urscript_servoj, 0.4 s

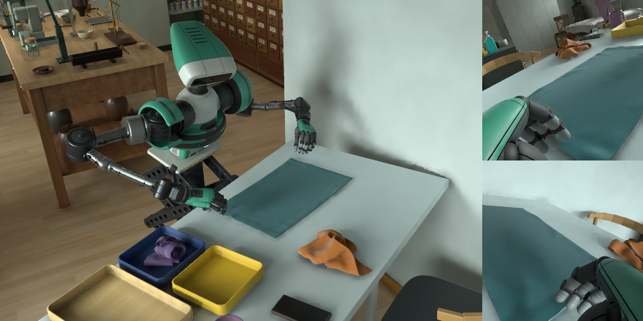R joints 91 112 -102 135 141 -28 -53, 373 -246 43, 4 49 -87, 80 50 32, 39, tips 15 20 124, 21 74 125, 4 74 125, -12 74 122, -28 77 109. L joints -26 40 43 129 104 -68 -31, 370 292 46, 5 -49 -87, -81 49 -32, 39, tips 15 -20 124, 21 -74 126, 4 -74 125, -13 -74 122, -28 -76 110. Torso joints 140. Base. Camera 1496 -1370 1075, -58 66 -47, 77 63 -6
servoj([1.5951, 1.9634, -1.7803, 2.3485, 2.4636, -0.4810, -0.9198]) # right
rq_move(151) # right
set_thumb([0.015, 0.020, 0.124]) # right
set_index([0.021, 0.074, 0.125]) # right
set_middle([0.004, 0.074, 0.125]) # right
set_ring([-0.012, 0.074, 0.122]) # right
set_little([-0.028, 0.077, 0.109]) # right
servoj([-0.4490, 0.6919, 0.7517, 2.2518, 1.8155, -1.1796, -0.5484]) # left
rq_move(151) # left
set_thumb([0.015, -0.020, 0.124]) # left
set_index([0.021, -0.074, 0.126]) # left
set_middle([0.004, -0.074, 0.125]) # left
set_ring([-0.013, -0.074, 0.122]) # left
set_little([-0.028, -0.076, 0.110]) # left
set_torso([0.140])
set_base([0.000, 0.000, 0.0000])

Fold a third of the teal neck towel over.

servoj([1.5464, 1.9316, -1.5454, 2.3154, 2.3098, -0.6082, -0.7146]) # right
rq_move(133) # right
set_thumb([0.015, 0.016, 0.124]) # right
set_index([0.021, 0.077, 0.125]) # right
set_middle([0.004, 0.077, 0.125]) # right
set_ring([-0.012, 0.078, 0.122]) # right
set_little([-0.028, 0.080, 0.109]) # right
servoj([-0.4091, 0.8187, 0.8109, 2.2768, 1.7903, -1.2268, -0.4588]) # left
rq_move(132) # left
set_thumb([0.015, -0.016, 0.124]) # left
set_index([0.021, -0.077, 0.126]) # left
set_middle([0.004, -0.078, 0.125]) # left
set_ring([-0.013, -0.078, 0.122]) # left
set_little([-0.028, -0.080, 0.110]) # left
set_base([0.000, 0.000, -0.0001])
